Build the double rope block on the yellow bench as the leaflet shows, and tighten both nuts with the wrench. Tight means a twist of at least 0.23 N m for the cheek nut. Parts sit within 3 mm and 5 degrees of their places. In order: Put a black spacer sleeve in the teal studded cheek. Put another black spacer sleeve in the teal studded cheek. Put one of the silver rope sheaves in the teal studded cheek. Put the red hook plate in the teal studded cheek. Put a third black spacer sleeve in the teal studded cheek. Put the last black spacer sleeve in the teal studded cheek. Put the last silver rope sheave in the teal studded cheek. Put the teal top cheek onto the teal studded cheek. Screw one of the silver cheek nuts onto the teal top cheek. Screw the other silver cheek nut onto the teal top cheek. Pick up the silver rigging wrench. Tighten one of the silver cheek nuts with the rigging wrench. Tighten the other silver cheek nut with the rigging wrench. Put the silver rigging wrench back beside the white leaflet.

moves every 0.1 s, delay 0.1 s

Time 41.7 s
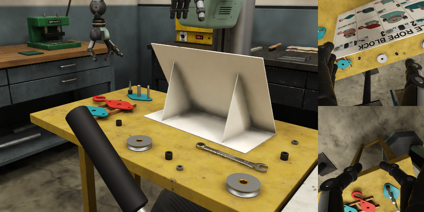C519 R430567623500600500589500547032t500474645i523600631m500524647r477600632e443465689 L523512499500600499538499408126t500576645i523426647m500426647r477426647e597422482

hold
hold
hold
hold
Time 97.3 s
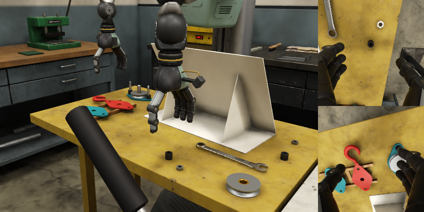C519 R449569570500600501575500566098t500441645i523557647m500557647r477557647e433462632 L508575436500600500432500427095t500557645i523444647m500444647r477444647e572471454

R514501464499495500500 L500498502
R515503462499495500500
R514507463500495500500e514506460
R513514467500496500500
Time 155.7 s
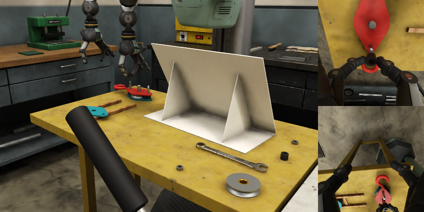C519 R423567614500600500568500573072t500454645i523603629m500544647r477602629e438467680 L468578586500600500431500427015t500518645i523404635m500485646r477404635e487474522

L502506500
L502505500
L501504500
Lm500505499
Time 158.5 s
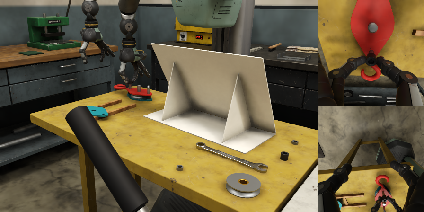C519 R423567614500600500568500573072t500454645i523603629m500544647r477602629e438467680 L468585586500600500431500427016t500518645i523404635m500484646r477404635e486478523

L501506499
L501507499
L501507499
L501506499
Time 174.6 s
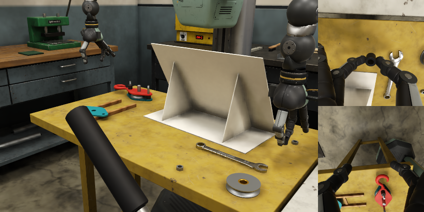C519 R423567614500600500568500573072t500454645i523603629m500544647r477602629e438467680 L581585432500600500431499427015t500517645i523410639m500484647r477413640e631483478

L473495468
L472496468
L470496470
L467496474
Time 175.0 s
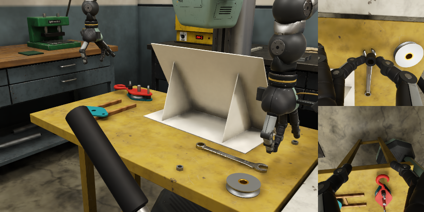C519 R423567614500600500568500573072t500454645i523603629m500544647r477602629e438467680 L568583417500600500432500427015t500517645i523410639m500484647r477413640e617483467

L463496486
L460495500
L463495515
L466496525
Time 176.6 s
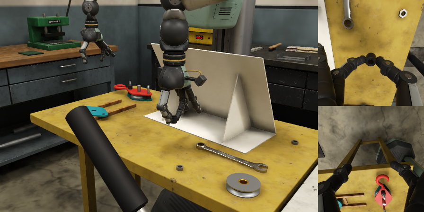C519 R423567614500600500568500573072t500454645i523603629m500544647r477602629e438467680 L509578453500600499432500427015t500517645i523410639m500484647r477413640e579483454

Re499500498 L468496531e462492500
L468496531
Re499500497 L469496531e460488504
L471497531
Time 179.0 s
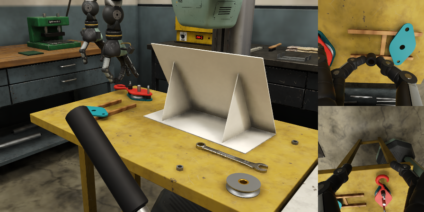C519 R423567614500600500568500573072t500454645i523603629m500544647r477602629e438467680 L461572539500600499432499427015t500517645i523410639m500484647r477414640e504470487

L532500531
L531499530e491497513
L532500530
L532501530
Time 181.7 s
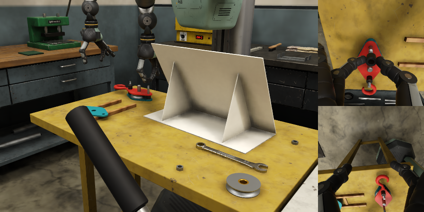C519 R423567614500600500568500573072t500454645i523603629m500544647r477602629e438467680 L489579567500600499432500427015t500517645i523410639m500484647r477414640e494474502

L501504499
L501503499
L502501500
hold
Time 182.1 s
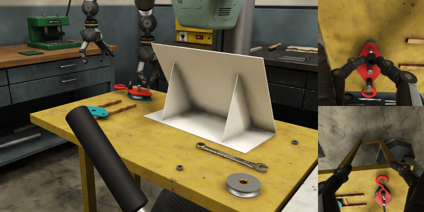C519 R423567614500600500568500573072t500454645i523603629m500544647r477602629e438467680 L489581567500600499432500427015t500517645i523410639m500484647r477414640e494476502

hold
hold
L502500499
L502501499
L502502500
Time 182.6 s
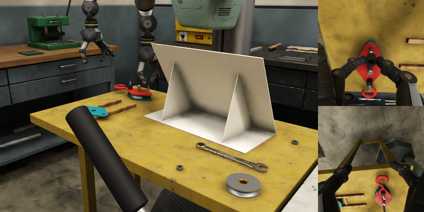C519 R423567614500600500568500573072t500454645i523603629m500544647r477602629e438467680 L489581567500600499432500427015t500517645i523410639m500484647r477414640e494476502

L501503500
L501504500
L502504499
L502503499
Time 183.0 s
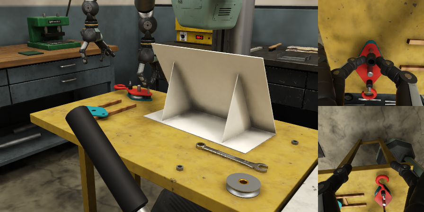C519 R423567614500600500568500573072t500454645i523603629m500544647r477602629e438467680 L489583567500600499432500427015t500517645i523410639m500484647r477414640e494477502

L501502499
L501503499
L501503500
L501502500
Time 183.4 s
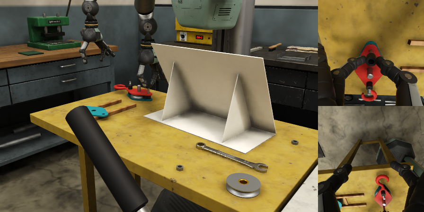C519 R423567614500600500568500573072t500454645i523603629m500544647r477602629e438467680 L489584567500600500432500427015t500517645i523410639m500484647r477414640e494478502

hold
hold
L502499499
hold
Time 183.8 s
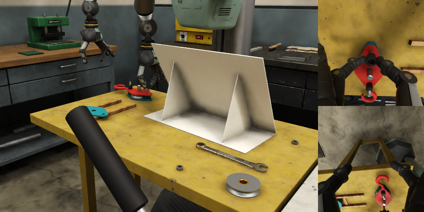C519 R423567614500600500568500573072t500454645i523603629m500544647r477602629e438467680 L489585567500600499432500427015t500517645i523410639m500484647r477414640e493479502

L501501500
L501503500
L502505499
L502507499
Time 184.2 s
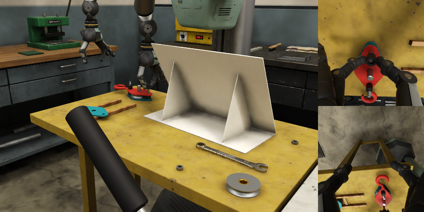C519 R423567614500600500568500573072t500454645i523603629m500544647r477602629e438467680 L489586567500600499432500427015t500517645i523410639m500484647r477414640e493480503

L502507499
L502506499
L502505499
L502504499
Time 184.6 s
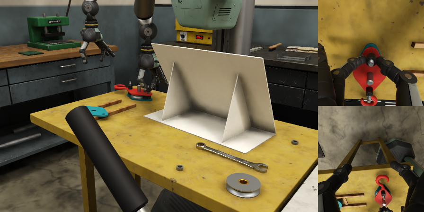C519 R423567614500600500568500573072t500454645i523603629m500544647r477602629e438467680 L489589567500600499432500427015t500517645i523410639m500484647r477414640e493482503

L502503499
L502502500
hold
hold
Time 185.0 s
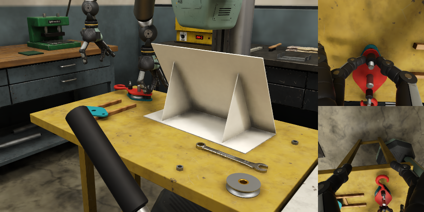C519 R423567614500600500568500573072t500454645i523603629m500544647r477602629e438467680 L489591567500600499432500427015t500518645i523410639m500485647r477414640e493483503

hold
L502500500
L502501500t500496499i500497498m500506498
Lt500499499i500499499m500502499
Lt500501500i500499500m500499500
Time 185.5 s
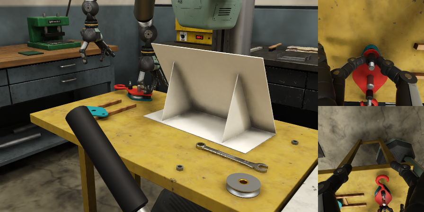C519 R423567614500600500568500573072t500454645i523603629m500544647r477602629e438467680 L489591567500600499432500427015t500518646i523409639m500485647r477414640e493483503

Li500501501
Lt500501500m500499500
Lt500501500m500499500
Lt500503500m500497500
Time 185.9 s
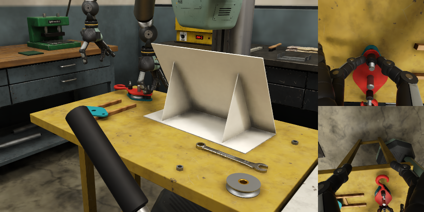C519 R423567614500600500568500573072t500454645i523603629m500544647r477602629e438467680 L490591567500600499432500427019t500520646i523410639m500483647r477414640e493484503

Lt500507500i500496497m500494500r500495497
Lt500508499i500492494m500491499r500490494
Li500490492r500487492
Lr500489492
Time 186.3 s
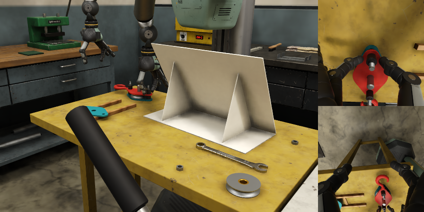C519 R423567614500600500568500573072t500454645i523603629m500544647r477602629e438467680 L490591567500600499432500427031t500525645i523405636m500477647r477407637e493484503

Li500495496m500498500
Lr500496497
Li500496496
Lr500499499
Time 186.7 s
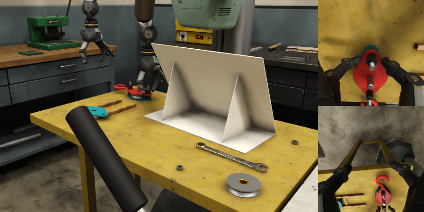C519 R423567614500600500568500573072t500454645i523603629m500544647r477602629e438467680 L490591567500600499432500427036t500528645i523400631m500474646r477398630e493484503

Li500498498
Lr500498498
hold
L501496499
L501492499
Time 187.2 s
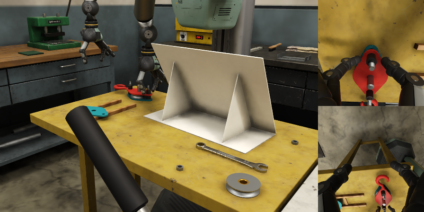C519 R423567614500600500568500573072t500454645i523603629m500544647r477602629e438467680 L490591567500600499432500427037t500528645i523397629m500474646r477399631e493484503

L501487499
L501483500
L501479500
L501476501500501500500
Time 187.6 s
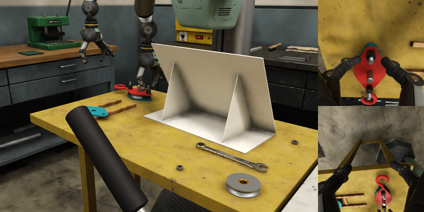C519 R423567614500600500568500573072t500454645i523603629m500544647r477602629e438467680 L489586567500600500432500427037t500528645i523397629m500474646r477399631e493480502

L501478501
L502482500
L502485499e502487499
L502490499
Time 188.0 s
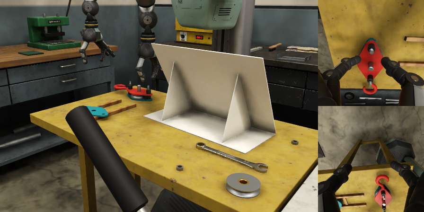C519 R423567614500600500568500573072t500454645i523603629m500544647r477602629e438467680 L489577568500600500431500427037t500528645i523397629m500474646r477399631e494474501

L502495500
hold
hold
hold
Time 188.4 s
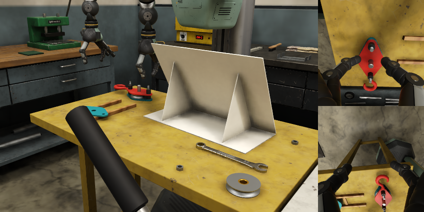C519 R423567614500600500568500573072t500454645i523603629m500544647r477602629e438467680 L490574568500600499431500427037t500528645i523397629m500474646r477399631e495471501

Lt500502501i500501501m500498501r500499499
Lt500514504i500508506m500486503r500505504
Lt500527505i500518513m500474504r500514510
Lt500539501i500524515m500460500r500522513
Lt500535498i500522512m500464497r500516509
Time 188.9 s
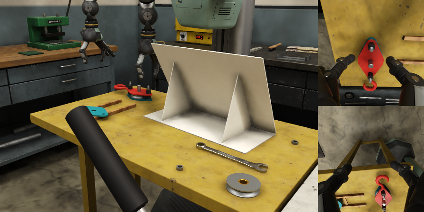C519 R423567614500600500568500573072t500454645i523603629m500544647r477602629e438467680 L490574568500600499431500427069t500543649i523408637m500456650r477410639e495471501

Lr500508504
Lt500514496r500500499
Lt500509497
Lt500505498r500496497
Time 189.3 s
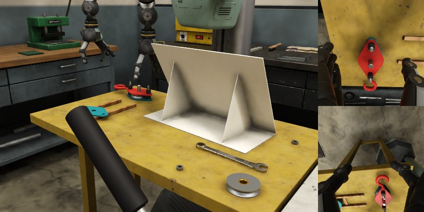C519 R423567614500600500568500573072t500454645i523603629m500544647r477602629e438467680 L490574568500600499431500427126t500572647i523426646m500427647r477427649e495471501

L499499497t500499499i500504500m500503500r500503498
L496499493t500494499i500508500m500507500r500506498
L492499489t500491500i500510500m500510500r500509498
L488499485t500490500i500510500m500511500r500507498
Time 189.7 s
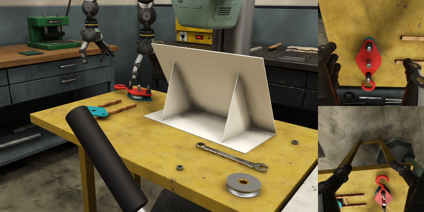C519 R423567614500600500568500573072t500454645i523603629m500544647r477602629e438467680 L488574566500600499431500427121t500571645i523432647m500432647r477433648e495471500

L483498480t500491500i500505500m500504500r500507499
L479498476i500505500m500504500r500503499
L475498472t500501500m500503500r500503500
L470499468t500501500i500503500r500502500
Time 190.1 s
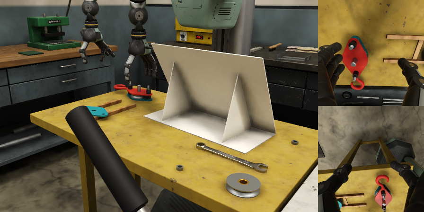C519 R423567614500600500568500573072t500454645i523603629m500544647r477602629e438467680 L479573557500600500431500427104t500561646i523440647m500439647r477440647e499470494

L468499466t500499499r500502500e510495488
L467498465t500500499m500500499r500500499
L468497465t500496500i500503500m500502500r500502500
L469497464t500498500i500501500m500501500r500501500
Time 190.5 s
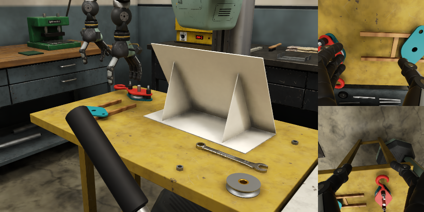C519 R423567614500600500568500573072t500454645i523603629m500544647r477602629e438467680 L464573542500600500431500427103t500562645i523442647m500442647r477442647e503468489

L472498463t500497500i500501500m500501500r500502500
L475498460t500499500i500499500m500499500r500499500
L482498457r500499500e506497493
L495498456m500499500r500499500
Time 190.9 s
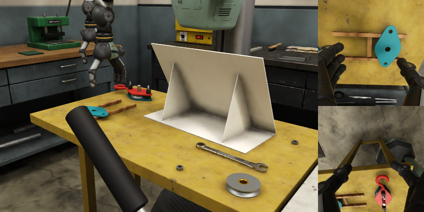C519 R423567614500600500568500573072t500454645i523603629m500544647r477602629e438467680 L452572524500600500431500427099t500559645i523443647m500442647r477443647e506468486

L508499456
L521502458
L528503461
L532503463e530498477
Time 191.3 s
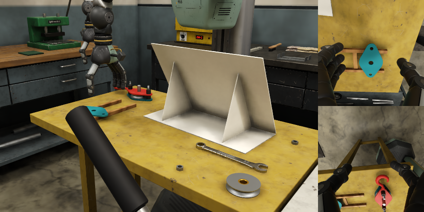C519 R423567614500600500568500573072t500454645i523603629m500544647r477602629e438467680 L456573506500600500431500427100t500560645i523442647m500442647r477442647e514467477

L532501464
L532500464
L532501464
L532502465
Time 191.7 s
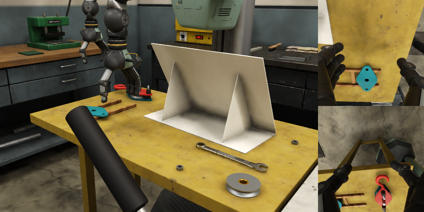C519 R423567614500600500568500573072t500454645i523603629m500544647r477602629e438467680 L470574489500600500431500427100t500560645i523442647m500442647r477442647e529466467

L533503465
L533502464e536510485
L531501464
L532502463
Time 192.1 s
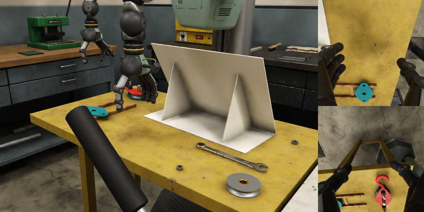C519 R423567614500600500568500573072t500454645i523603629m500544647r477602629e438467680 L484575473500600500431500427100t500560645i523442647m500442647r477442647e546468459

L532501464
L533501464
L533501465
L534502465e531511497
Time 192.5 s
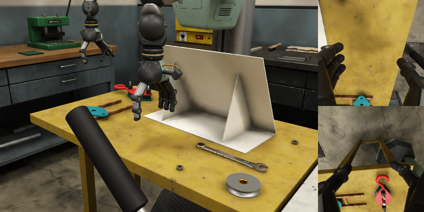C519 R423567614500600500568500573072t500454645i523603629m500544647r477602629e438467680 L498576457500600500431500427100t500560645i523442647m500442647r477442647e563471455

L533502465
L534502465
L533501466
L533500465
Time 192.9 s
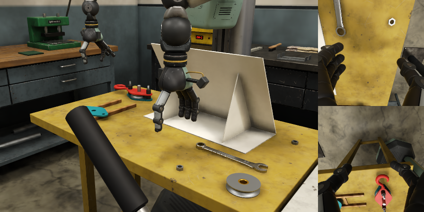C519 R423567614500600500568500573072t500454645i523603629m500544647r477602629e438467680 L513577441500600500431500427100t500560645i523442647m500442647r477442647e577475454

L533501465
L534502464
L534502463
L533501463
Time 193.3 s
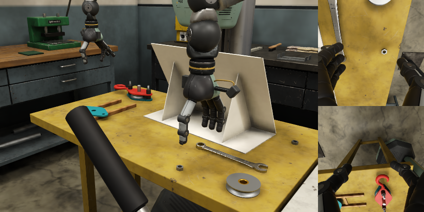C519 R423567614500600500568500573072t500454645i523603629m500544647r477602629e438467680 L527578424500600500431500427100t500560645i523442647m500442647r477442647e587478455

L532501466
L532502467
L528505470
L525508473
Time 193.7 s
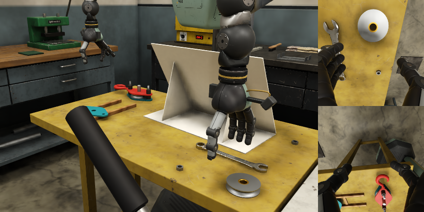C519 R423567614500600500568500573072t500454645i523603629m500544647r477602629e438467680 L541580409500600500431500427100t500560645i523442647m500442647r477442647e591480456

L519512480
L512517489e492509498
L506517496
L503513500
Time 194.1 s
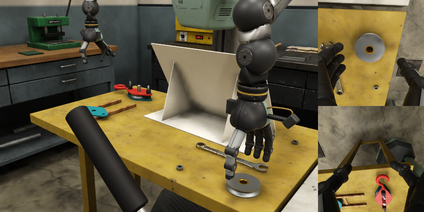C519 R423567614500600500568500573072t500454645i523603629m500544647r477602629e438467680 L548587401500600500431500427100t500560645i523442647m500442647r477442647e588482455

L500507501
L501503502
hold
hold
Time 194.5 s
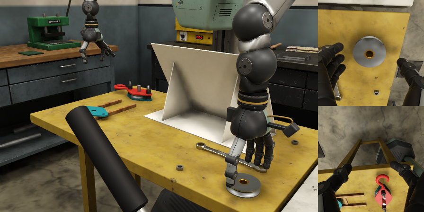C519 R423567614500600500568500573072t500454645i523603629m500544647r477602629e438467680 L549590401500600500431500427100t500560645i523442647m500442647r477442647e587484455

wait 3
L499498503
hold
hold
L500498501
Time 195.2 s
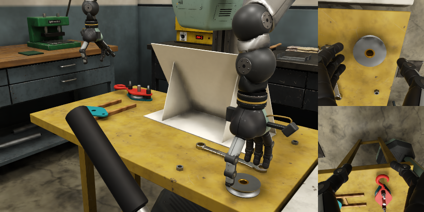C519 R423567614500600500568500573072t500454645i523603629m500544647r477602629e438467680 L548590401500600500431500427100t500560645i523442647m500442647r477442647e587484455

hold
Lt500498500i500501500m500501500r500501500e495496499
L501501501i500501500m500500499r500499500
L501504502t500496500i500502500m500502500r500502500
L501507502t500500499i500501500m500501500r500501500
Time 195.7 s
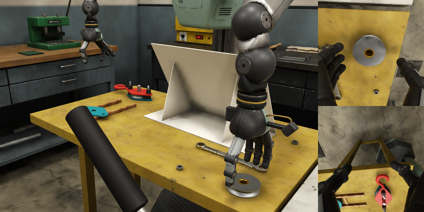C519 R423567614500600500568500573072t500454645i523603629m500544647r477602629e438467680 L548590401500600500431500427099t500559645i523443647m500442647r477442647e586483455

L501509502t500499500r500499500
L501510502t500498500i500502500m500503500r500501500
L501510502t500501500i500501500m500502500
L501508502t500500501m500501500r500501500
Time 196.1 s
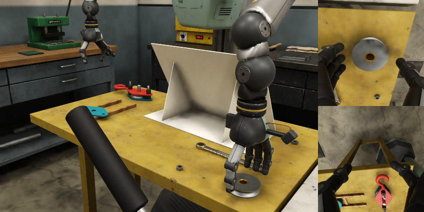C519 R423567614500600500568500573072t500454645i523603629m500544647r477602629e438467680 L548594401500600500431500427096t500557645i523444647m500444646r477442647e585484455

L500507502t500496500i500503500m500502500r500502500
L500505502t500498500i500501500m500501500r500503500
L501503502t500498500i500502500m500502500r500502500
Lt500501500i500500501m500501500
